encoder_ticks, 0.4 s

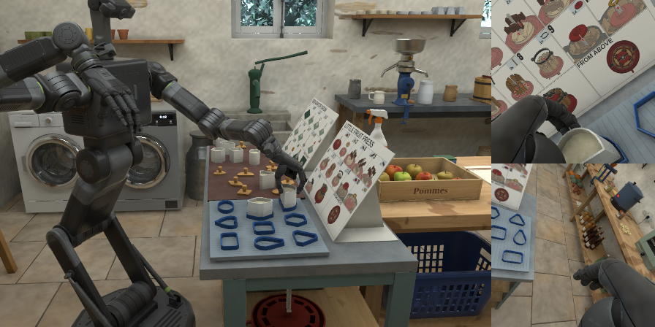R joints 138 84 -107 123 -92 84 -141, 371 -361 362, 0 0 -100, 100 0 0, 96, tips 15 -12 123, 21 106 124, 4 106 125, -13 107 122, -28 104 102. L joints 58 1 -44 53 4 -83 64, 652 97 76, 0 0 -100, -85 -52 0, 39, tips 15 -18 124, 24 -73 125, 6 -73 125, -10 -43 56, -22 -42 51. Torso joints 379. Base. Camera 1076 -1095 587, -42 85 -32, 90 44 0
3622,3006,827,3450,996,3008,442,96,15,-12,123,21,106,124,4,106,125,-13,107,122,-28,104,102,2709,2059,1545,2651,2093,1107,2781,39,15,-18,124,24,-73,125,6,-73,125,-10,-43,56,-22,-42,51,379,0,0,2048

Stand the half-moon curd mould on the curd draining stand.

3622,3006,827,3450,996,3007,442,96,15,-12,123,21,106,124,4,106,125,-13,107,122,-28,104,102,2702,2055,1542,2635,2087,1126,2787,25,17,-38,120,23,-63,123,7,-64,122,-10,-43,56,-21,-41,52,379,0,0,2048
